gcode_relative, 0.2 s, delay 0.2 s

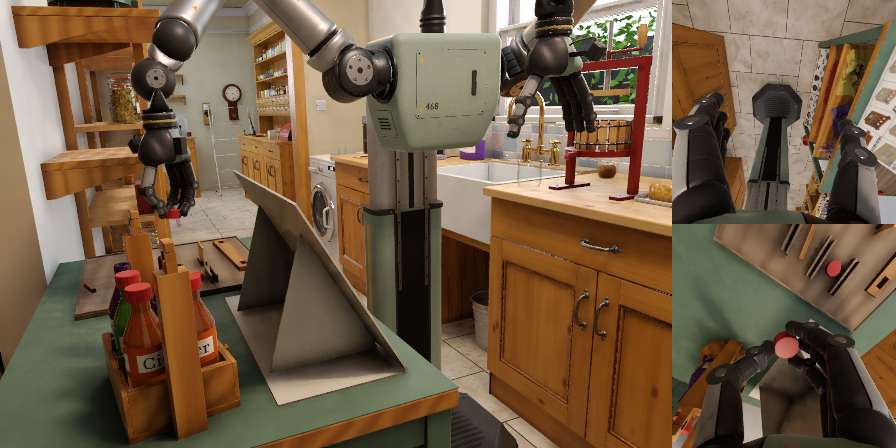R 195 -674 1055, 0 0 -100, -61 79 0, 24, tips 0 -19 144, 23 11 147, 0 23 150, -23 11 147. L 484 -42 1176, 0 0 -100, 0 -100 0, 126, tips 0 76 145, 23 -74 147, 0 -74 147, -23 -74 147. Base. Camera 1169 -717 1227, -91 35 -23, 37 93 -5

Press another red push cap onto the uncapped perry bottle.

T1 G91 G1 X38.1 Y-2.5 Z12.5 A0.0 B0.0 C-7.9 S9.1
